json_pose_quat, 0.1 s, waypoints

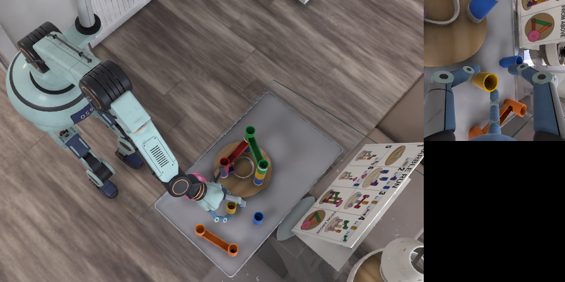R 683 21 829, 62 35 -70, 73 -59 35, 58, tips 0 -37 147, 31 18 147, -32 19 147. Camera 863 -337 2277, -24 31 -92, 79 61 1
{"arm": {"position": [0.683, 0.021, 0.829], "rotation": [0.002, 0.803, 0.454, 0.386], "gripper": 0.058, "thumb": [0.000, -0.037, 0.147], "index": [0.031, 0.018, 0.147], "middle": [-0.032, 0.019, 0.147]}}

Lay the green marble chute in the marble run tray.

{"arm": {"position": [0.683, 0.021, 0.837], "rotation": [0.002, 0.801, 0.457, 0.387], "gripper": 0.059, "thumb": [0.000, -0.038, 0.147], "index": [0.032, 0.018, 0.147], "middle": [-0.033, 0.019, 0.147]}}
